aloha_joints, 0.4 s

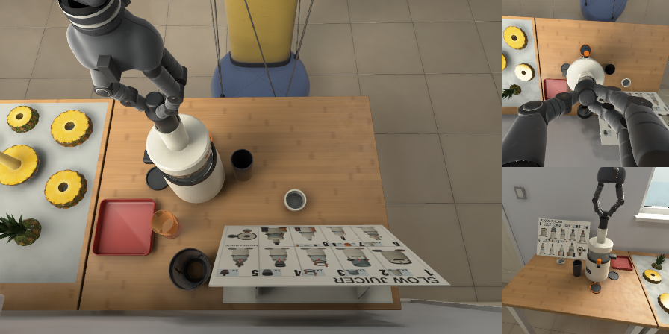R joints 140 28 -129 99 -71 41 64, 765 -187 409, -1 2 -100, 0 100 2, 18, tips 0 -21 176, 15 22 178, -15 16 176. Torso joints 605. Base. Camera 1046 -14 855, -35 -2 -94, -1 100 -2
[2.440, 0.481, -2.254, 1.727, -1.233, 0.714, 1.113, 0.12, 0.000, -0.021, 0.176, 0.015, 0.022, 0.178, -0.015, 0.016, 0.176, 0.605, 0.000, 0.000, 0.000]

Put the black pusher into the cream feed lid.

[2.408, 0.492, -2.258, 1.760, -1.194, 0.670, 1.149, 0.02, 0.000, -0.013, 0.173, 0.015, 0.011, 0.175, -0.015, 0.014, 0.175, 0.605, 0.000, 0.000, 0.000]
